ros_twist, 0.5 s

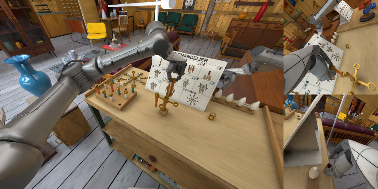R 728 -487 897, -13 23 -96, 87 50 0, 23, tips 14 23 134, 17 78 136, 6 47 80, -11 43 71. L 599 -142 1023, 0 0 -100, -25 97 0, 8, tips 16 -34 134, 17 -68 135, 7 -48 67, -11 -47 60. Base. Camera 140 1 1335, 74 3 -68, 4 -100 0

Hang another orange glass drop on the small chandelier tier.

right_twist: {linear: {x: 0.000, y: 0.000, z: 0.000}, angular: {x: 0.00, y: 0.00, z: 0.00}}
right_gripper: {position: 0.023}
right_thumb: {thumb_x: 0.000, thumb_y: 0.000, thumb_z: 0.000}
right_index: {index_x: 0.000, index_y: 0.000, index_z: 0.000}
right_middle: {middle_x: 0.000, middle_y: 0.000, middle_z: 0.000}
right_ring: {ring_x: 0.000, ring_y: 0.000, ring_z: 0.000}
left_twist: {linear: {x: 0.001, y: 0.005, z: -0.151}, angular: {x: 0.00, y: 0.00, z: 0.00}}
left_gripper: {position: 0.000}
left_thumb: {thumb_x: 0.000, thumb_y: 0.000, thumb_z: 0.000}
left_index: {index_x: 0.000, index_y: 0.000, index_z: 0.000}
left_middle: {middle_x: 0.000, middle_y: 0.000, middle_z: 0.000}
left_ring: {ring_x: 0.000, ring_y: 0.000, ring_z: 0.000}
cmd_vel: {linear: {x: 0.000, y: 0.000}, angular: {z: 0.000}}
